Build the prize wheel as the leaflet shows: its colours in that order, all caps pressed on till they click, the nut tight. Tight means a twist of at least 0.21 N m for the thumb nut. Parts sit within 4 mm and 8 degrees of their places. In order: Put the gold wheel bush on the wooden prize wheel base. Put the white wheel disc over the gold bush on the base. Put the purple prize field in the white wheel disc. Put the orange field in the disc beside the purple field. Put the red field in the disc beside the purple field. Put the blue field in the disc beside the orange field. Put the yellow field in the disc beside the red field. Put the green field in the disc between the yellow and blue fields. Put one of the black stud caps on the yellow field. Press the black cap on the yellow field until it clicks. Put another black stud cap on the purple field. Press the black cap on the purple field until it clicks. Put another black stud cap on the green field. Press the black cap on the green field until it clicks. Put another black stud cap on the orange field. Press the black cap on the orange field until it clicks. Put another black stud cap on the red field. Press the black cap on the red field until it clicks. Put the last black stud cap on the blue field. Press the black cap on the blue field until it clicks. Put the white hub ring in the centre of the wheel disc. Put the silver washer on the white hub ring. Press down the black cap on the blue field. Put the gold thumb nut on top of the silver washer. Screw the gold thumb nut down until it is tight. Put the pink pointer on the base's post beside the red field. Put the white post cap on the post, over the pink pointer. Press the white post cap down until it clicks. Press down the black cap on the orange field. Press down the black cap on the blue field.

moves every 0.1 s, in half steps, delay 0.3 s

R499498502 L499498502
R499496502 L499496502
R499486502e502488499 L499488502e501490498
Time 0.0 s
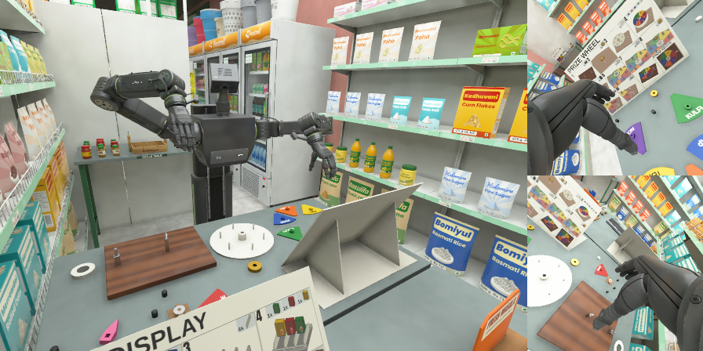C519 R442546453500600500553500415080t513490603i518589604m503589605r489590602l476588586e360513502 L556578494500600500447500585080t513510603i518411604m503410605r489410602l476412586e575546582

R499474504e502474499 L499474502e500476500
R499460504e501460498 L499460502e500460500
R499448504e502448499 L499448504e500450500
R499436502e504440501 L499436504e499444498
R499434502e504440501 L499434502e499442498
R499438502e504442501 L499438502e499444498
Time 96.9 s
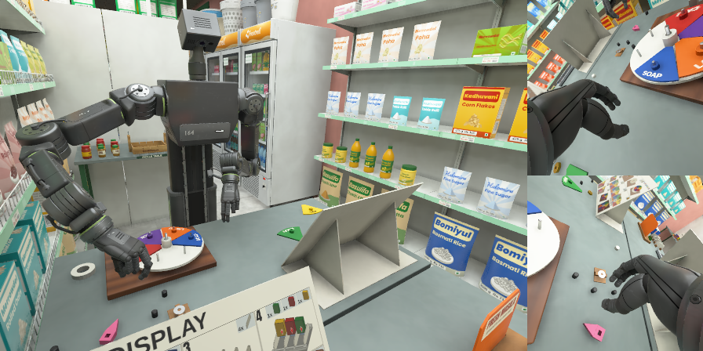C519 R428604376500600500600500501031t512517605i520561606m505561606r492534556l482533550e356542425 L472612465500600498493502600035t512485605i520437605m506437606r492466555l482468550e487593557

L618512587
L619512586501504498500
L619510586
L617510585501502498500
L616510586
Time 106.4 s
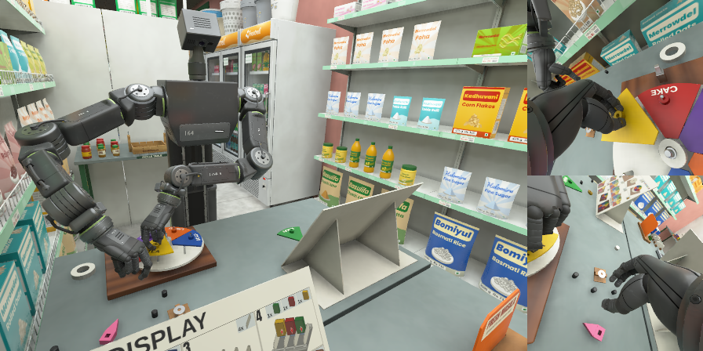C519 R428604376500600500600500501031t512517605i520561606m505561606r492534556l482533550e355542426 L425610415500600500545500589010t512473605i520451605m505450606r492464548l482466544e496568483

L505520503500514500500e509488492
L502520504
L501520503
L500526504
L501534503
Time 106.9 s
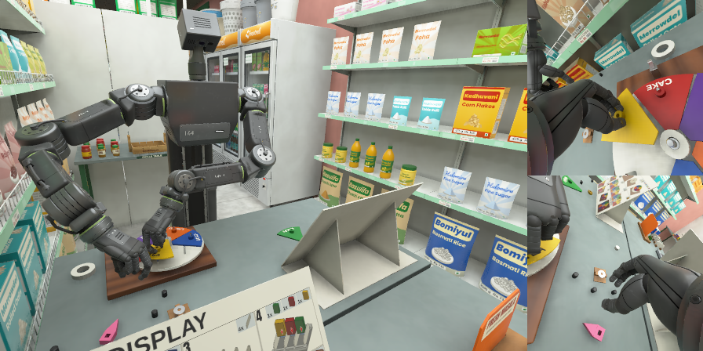C519 R428604376500600500600500501031t512517605i520561606m505561606r492534556l482533550e355542426 L426613415501600500555500583010t512473605i520451605m505450606r492464548l482466544e498565481

L501532503
L501522503
L501508503500498500500
L501498503500496500500t498491497
L502496504500492500500
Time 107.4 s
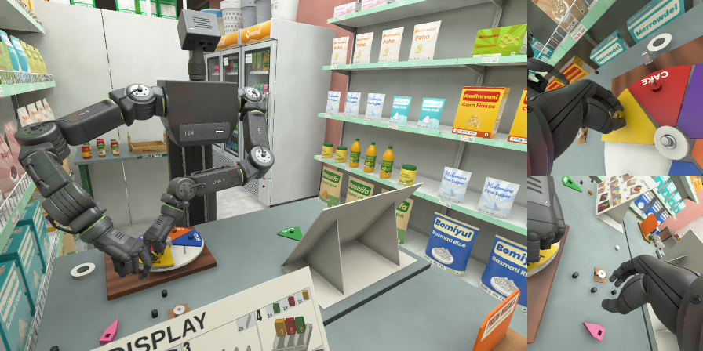C519 R428604376500600500600500501031t512517605i520561606m505561606r492534556l482533550e355542426 L426619415501600500556500583010t513473605i520451605m505450606r492464548l482466544e497567482

L501496503500488500500
L501496503500484500500
L501498503499482502500
L501500503498486499500t501492497
L501504503
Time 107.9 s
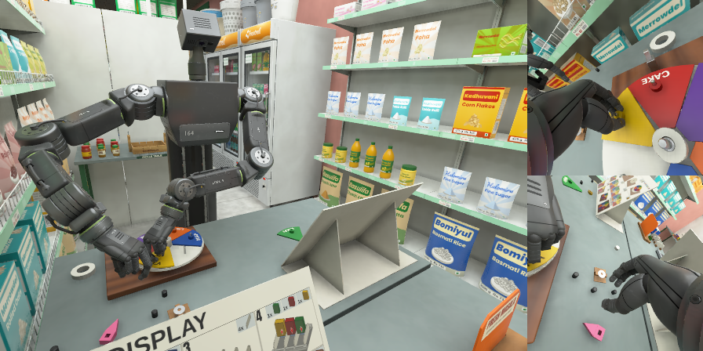C519 R428604376500600500600500501031t512517605i520561606m505561606r492534556l482533550e355542426 L426620415501600500552500586010t511473605i520451605m505449606r492464548l482466544e497568482

L501504503
L501504503
hold
hold
hold
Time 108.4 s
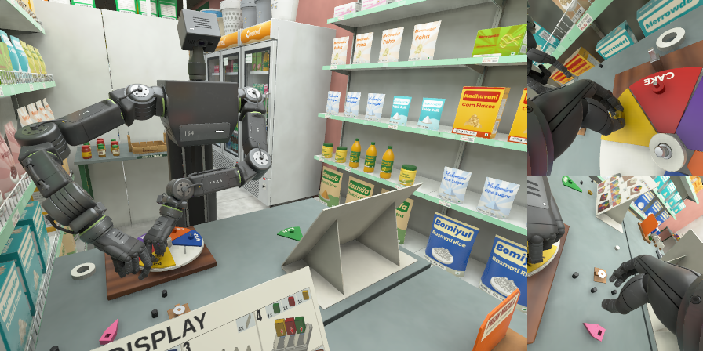C519 R428604376500600500600500501031t512517605i520561606m505561606r492534556l482533550e355542426 L426620415501600500545500589010t512473604i520451605m505449606r492464548l482466544e495569483

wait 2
Lt500496499i500501500m500503499
L501496503t499500500i500500501m500500501
L501492503t500501500i500499500m500499500
L501486503t500501500i500498500m500498500
L501476503t500502499i500497499m500498499
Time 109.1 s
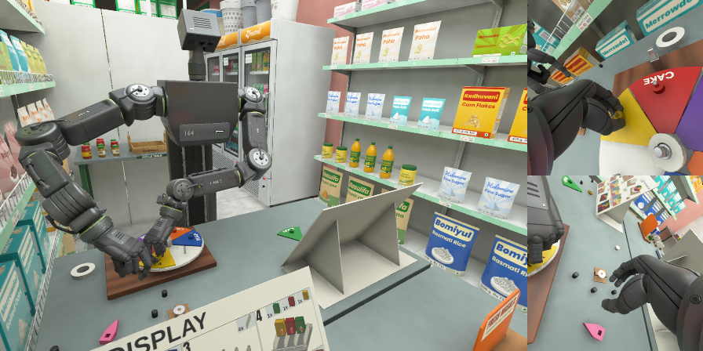C519 R428604376500600500600500501031t512517605i520561606m505561606r492534556l482533550e355542426 L426621415501600499545500589011t512473604i520451605m505449606r492464548l482466544e495569483

L502466504t500503500i500497500m500497500
L502472504t500507500i500492500m500492500r500500501l500500501
Lt501505501m500493500l500500503
L501492503r500503504l500501503
Lt501501500m500499499r500501503l501502503
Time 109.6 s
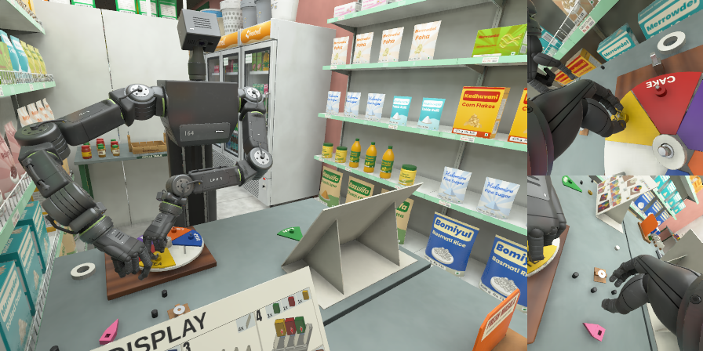C519 R428604376500600500600500501031t512517605i520561606m505561606r492534556l482533550e355542426 L426618415501600500545500589016t512476604i520448605m505447606r492464548l482466544e496568483

Li500499500l501501503
Lr500500502l501500503
R501494503 L501494503l500500501
R501484503e503486499 L501484503r500500502l500500501e499482497
R501466503e503470499 L501468503r500500502e499464497
R500448504e503454499 L501450503e499448497
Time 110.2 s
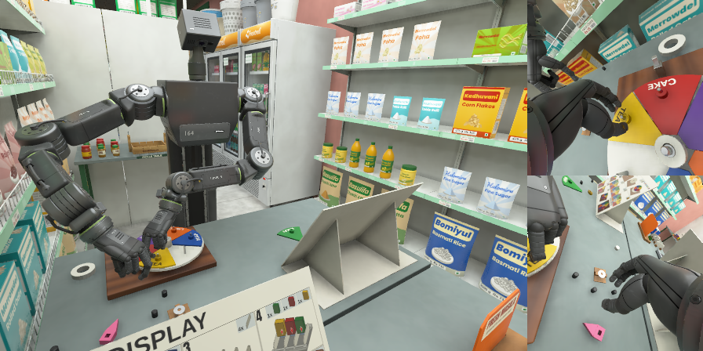C519 R428604376500600500600500501031t512517605i520561606m505561606r492534556l482533550e355542426 L426615415501600500545500589028t513481604i520441606m505440605r492466552l482467549e496568482

R500434504e501444498 L501436503e502440497
R500432504e501442498 L500434504r500500501e502440497
R501438503e503444499 L501438503e499444497
R501444503e504448498 L501444503e498446499
R501446503e504450498 L501444503e498446499
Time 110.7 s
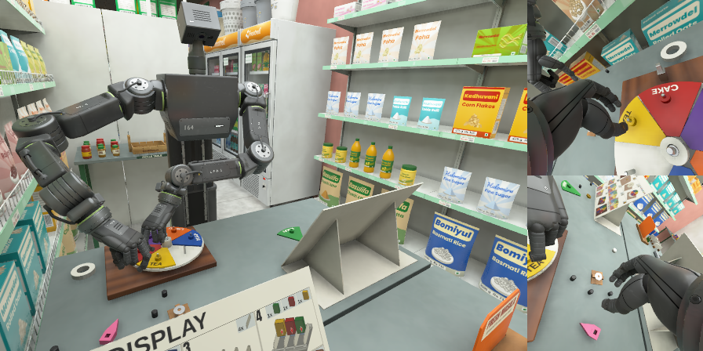C519 R428597376500600500600500501031t512517605i520561606m505561606r492534556l482533550e355535426 L426609415501600500545500589028t513481604i520441606m505440605r492466555l482467550e497561482

R501446503e503450499 L501446503e498446499
R501446503e503450499 L501446503e498446499
R502446504e504450498 L502448504e498446499
R502454504e505452499 L502456504e497448501
R501468503e505464499 L501470503e496460502
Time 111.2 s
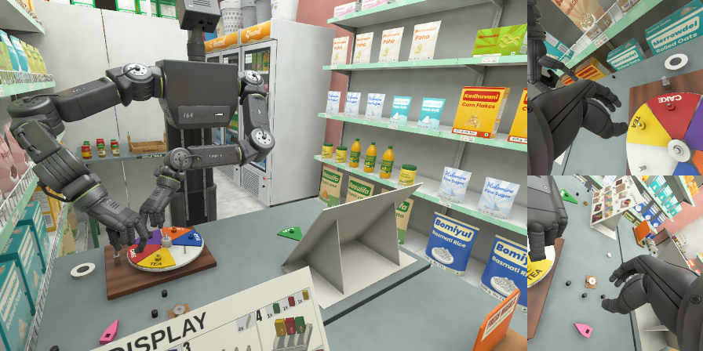C519 R428585376500600500600500501031t512517605i520561606m505561606r492534556l482533550e355524426 L426597415501600500545500589028t513481604i520441606m505440605r492466555l482467550e497550482

L501484503
hold
hold
hold
L528506519499486502500t500504500i500496500m500496500
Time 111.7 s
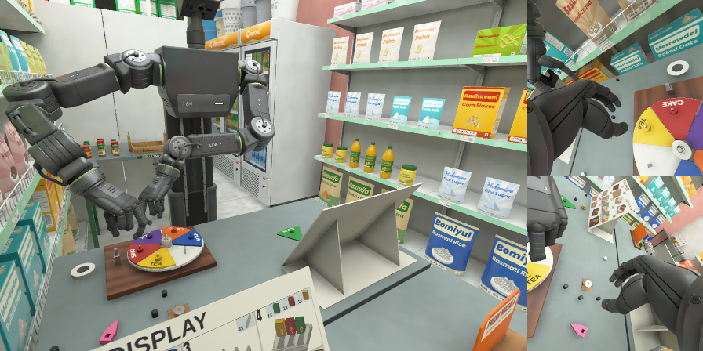C519 R428578376500600500600500501031t512517605i520561606m505561606r492534556l482533550e355515426 L426589415501600500545500589028t513481604i520441606m505440605r492466555l482467550e497541482

L558516539499472502500
L590528557499458502500t500503500
L610534566500450500500
L620538572500446500500e572542583
L625538575500442500500e570536587
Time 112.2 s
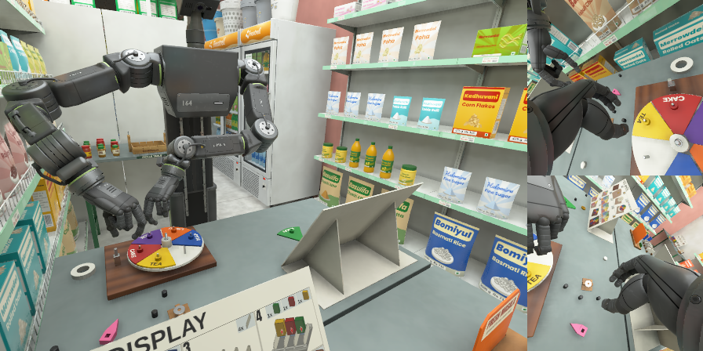C519 R428578376501600500600499501031t512517605i520561606m505561606r492534556l482533550e355515426 L431591418500600499537500593034t512484604i520437606m505437605r492466555l482467550e500543485

L624540577500442500500
L624540577502442501500
L626540578502442501500
L627540576501442498500e551516592
L627542576501442498500e547508590
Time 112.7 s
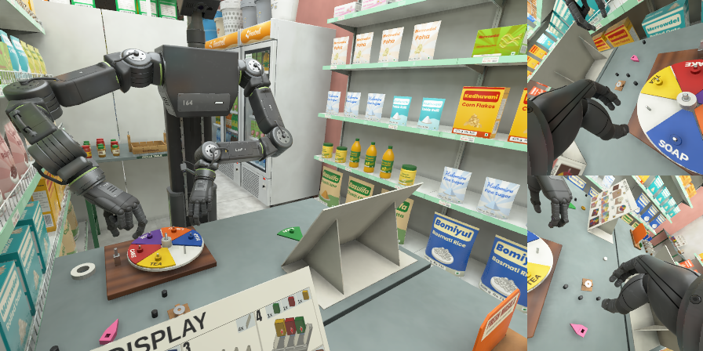C519 R428578376500600500600500501031t512517605i520561606m505561606r492534556l482533550e355515426 L455598432500600499500501600035t512484604i520437606m505436605r492466555l482467550e514551502

L627542576501440498500e542502587
L627542576501440498500e538498587
L627540576501440498500e535496583
L627540576501442498500e533492579
L627540576501442498500e530488575
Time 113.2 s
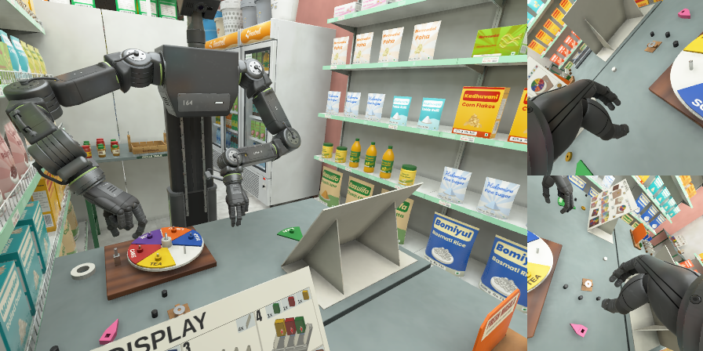C519 R428577376500600500600500501031t512517605i520561606m505561606r492534556l482533550e355515426 L481607447499600500460500592035t512484604i520437606m505436605r492466555l482467550e525555521

L627540576500442500500e528486572
L627542576500442500500e525484565
L627540576501442498500e523482560
L623540574501442498500e519480551
L610534569501448498500e515482541
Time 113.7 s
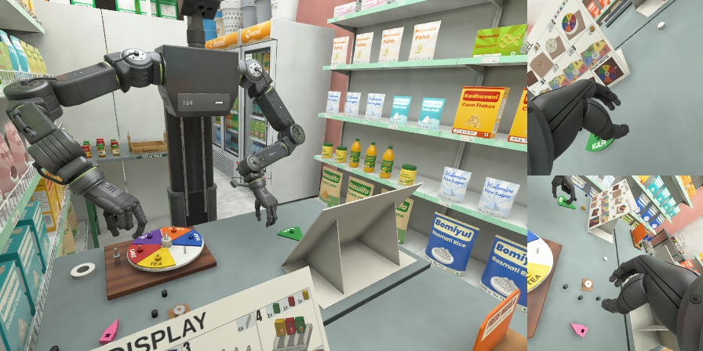C519 R428578376500600500600500501031t512517605i520561606m505561606r492534556l482533550e355515426 L506615462499600500427499568035t512484604i520437606m505436605r492466555l482467550e531553538

L591530558501456498500e511486532
L561518538
L532508521501486498500
L511502509500494500500
hold
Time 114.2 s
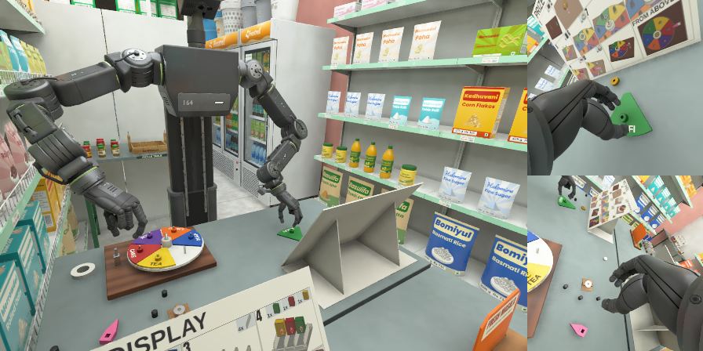C519 R428577376500600500600500501031t512517605i520561606m505561606r492534556l482533550e355515426 L529623475499600500407499538035t512484604i520437606m505436605r492466555l482467550e535549548

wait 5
L497500501
hold
hold
hold
hold
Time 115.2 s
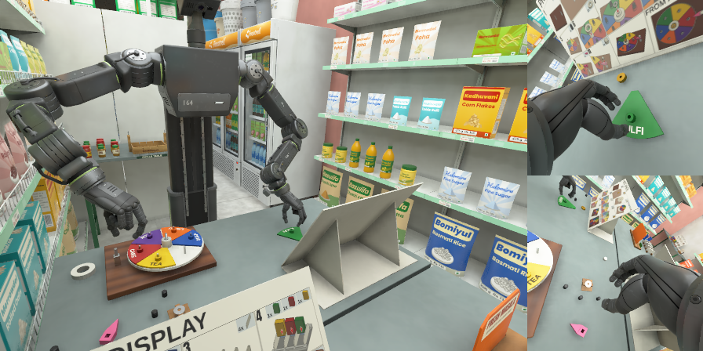C519 R428577376500600500600500501031t512517605i520561606m505561606r492534556l482533550e355515426 L531623477499600500406499534035t512484604i520437606m505436605r492466555l482467550e536549549

L499510497t500495500i500506500m500504500
L498522496
L496528495t500495500i500506500m500504500
L498528496t500496500i500506500m500504500
L498526499t500496500i500506500m500504500
L500522500i500506500m500504500
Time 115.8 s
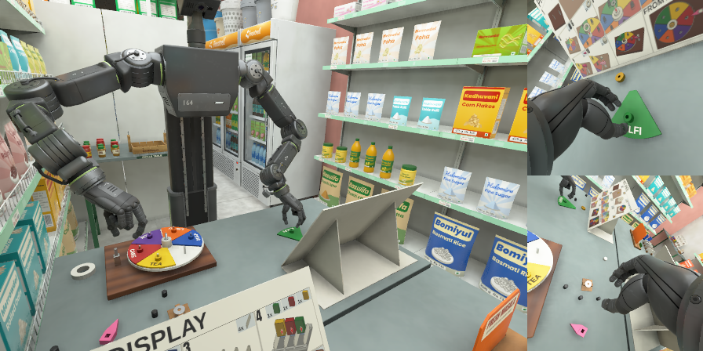C519 R428577376500600500600500501031t512517605i520561606m505561606r492534556l482533550e355515426 L531625476499600500406499534028t513481604i520441606m505439605r492466555l482467550e535550549

L499516502t500496500i500506500m500504500
L499512502t500496500i500506500m500504500
Lt500496500i500507499m500504500
Lt500498500i499502499m500504500
Lt500501500m500502500
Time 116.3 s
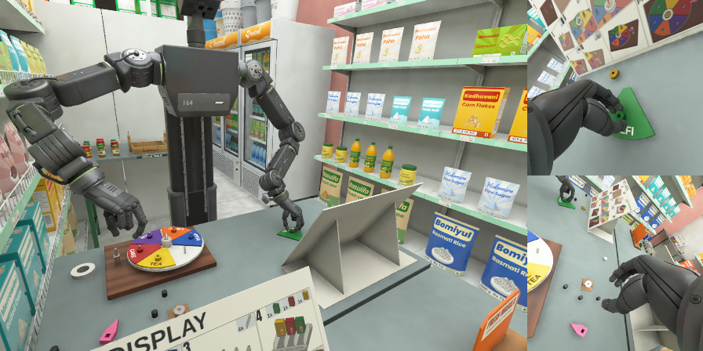C519 R428577376500600500600500501031t512517605i520561606m505561606r492534556l482533550e355515426 L530630475499600500406499534016t513476604i520449606m505445605r492466555l482467550e533552547

Lt501495498i499503499m500501499r500500499
Lt501491498i499505499m500502499r500500497l501500498
Lt501491498
hold
L501500503m500503499r500500498l500500498
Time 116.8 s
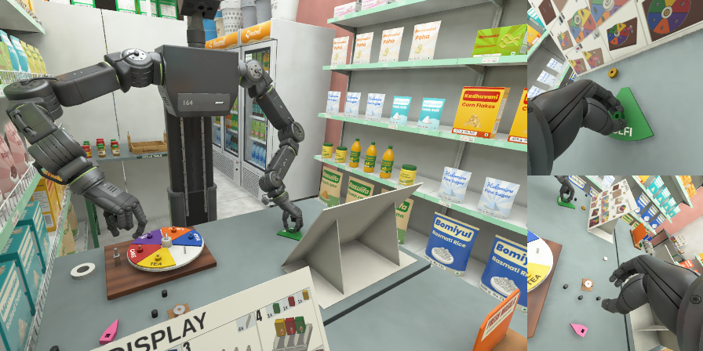C519 R428577376500600500600500501031t512517605i520561606m505561606r492534556l482533550e355515426 L530631475499600500406499534012t512475605i520452605m505448605r492466555l482467550e532552547

L501494503t501493498r500500498
L501484503500502500500r500500498l500500498
L499468502500510500500
L490454497498522499500r500500498l500499498
L464452482498540499500
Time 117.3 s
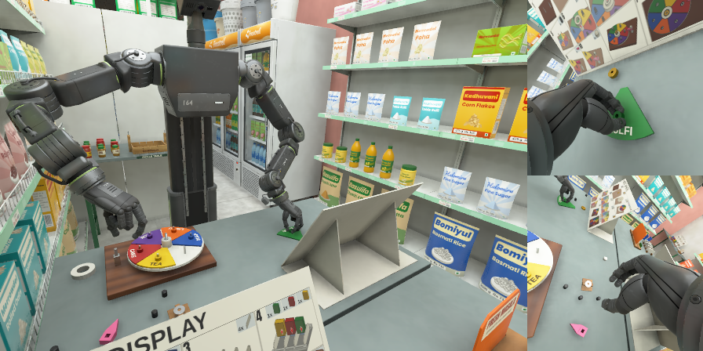C519 R428577376500600500600500501031t512517605i520561606m505561606r492534556l482533550e355515426 L530630475499600500406499534010t513473604i520454606m505448605r492466551l482467547e532552547

L437460465500558500500e519486488
L416468453500572500500e515490474
R501500503 L408474447500578500500r500499499l500499499e514492469
L406476447499582502500e511494465
L404478446499582502500e510494459
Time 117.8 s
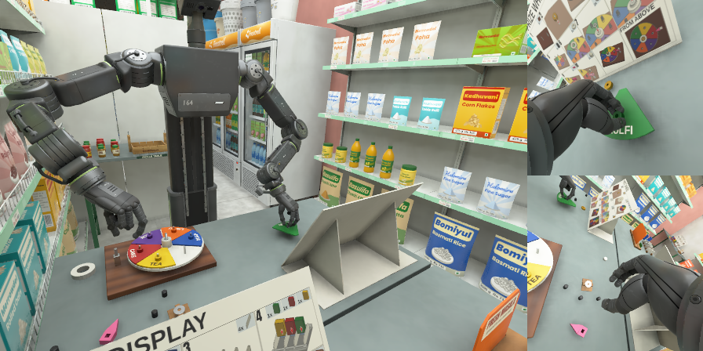C519 R428577376500600500600500501031t512517605i520561606m505561606r492534556l482533550e355515426 L524623472500600500417500555009t513473604i520454606m505448605r492466549l482466544e536549548

L405478449499584502500e509492452
L404478446499584502500e509490445
L404478446499584502500e508488435
L404478446497582501500t499494498i500503499r499499500e508484426
L404476446498582503500e507480416
